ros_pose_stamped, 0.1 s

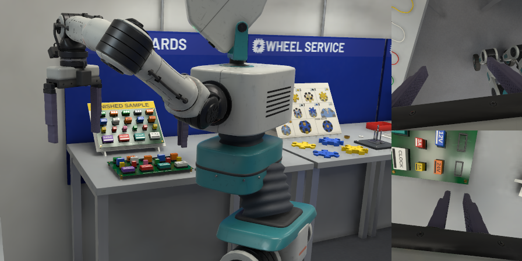R 475 -333 71, 0 0 -100, 84 -55 0, 28. L 309 391 269, 0 0 -100, 0 -100 0, 128. Base. Camera -524 1145 529, 52 -82 -22, -84 -54 3
right_pose: {position: {x: 0.4752, y: -0.3332, z: 0.0707}, orientation: {x: 0.880, y: 0.475, z: 0.002, w: 0.001}}
right_gripper: {position: 0.0278}
left_pose: {position: {x: 0.3088, y: 0.3914, z: 0.2695}, orientation: {x: 1.000, y: 0.001, z: 0.001, w: 0.001}}
left_gripper: {position: 0.1280}
base: {forward: 0.0000, left: 0.0000, turn_left: 0.000}

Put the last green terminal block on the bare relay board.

right_pose: {position: {x: 0.4411, y: -0.3875, z: 0.0707}, orientation: {x: 0.880, y: 0.475, z: -0.002, w: 0.000}}
left_pose: {position: {x: 0.3088, y: 0.3912, z: 0.2696}, orientation: {x: 1.000, y: 0.001, z: 0.001, w: 0.000}}
